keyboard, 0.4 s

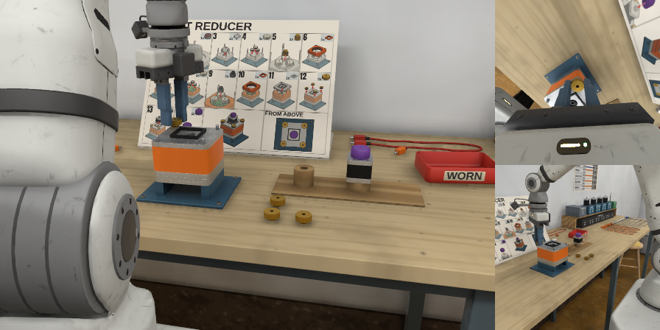R -132 213 810, 0 100 0, 66 0 75, 24. Base. Camera 334, 0 35 94, 100 1 0

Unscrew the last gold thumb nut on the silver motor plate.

> s1 q45 x4
